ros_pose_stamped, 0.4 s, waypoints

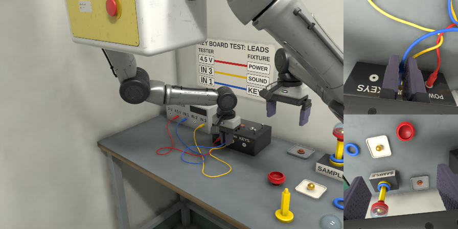R 399 -185 250, 0 0 -100, 0 100 0, 94. L 425 61 75, 5 0 -100, -7 100 0, 10. Camera -450 -607 655, 62 68 -39, 72 -69 -7
right_pose: {position: {x: 0.3992, y: -0.1848, z: 0.2503}, orientation: {x: 0.000, y: 1.000, z: 0.000, w: 0.000}}
right_gripper: {position: 0.0940}
left_pose: {position: {x: 0.4248, y: 0.0615, z: 0.0747}, orientation: {x: -0.036, y: 0.999, z: 0.000, w: 0.025}}
left_gripper: {position: 0.0098}

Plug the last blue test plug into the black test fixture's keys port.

right_pose: {position: {x: 0.3991, y: -0.1851, z: 0.2502}, orientation: {x: 0.000, y: 1.000, z: 0.000, w: 0.000}}
left_pose: {position: {x: 0.4266, y: 0.0455, z: 0.0712}, orientation: {x: -0.036, y: 0.999, z: 0.000, w: 0.025}}
left_gripper: {position: 0.0000}
